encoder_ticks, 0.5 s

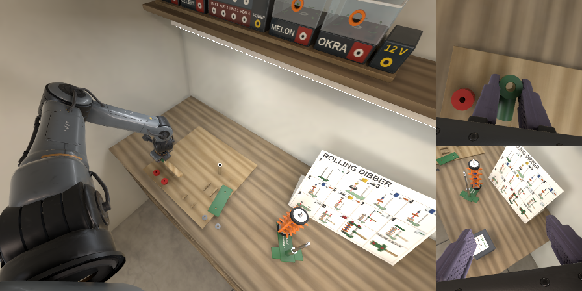R joints 145 64 -132 81 -64 55 -150, 542 -397 553, 30 66 -69, 94 -10 32, 94. L joints -10 89 -34 96 -56 -28 25, 225 662 63, -13 41 -91, 96 30 0, 27. Torso joints 672. Base. Camera 200 64 838, 32 52 -79, 85 -53 0
3700,2778,544,2967,1320,2672,341,94,1932,3061,1661,3142,1409,1725,2327,27,672,0,0,2048

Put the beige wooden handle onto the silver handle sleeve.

3699,2779,545,2969,1322,2670,341,94,2077,2992,1689,3305,1146,1618,2438,14,674,0,0,2048
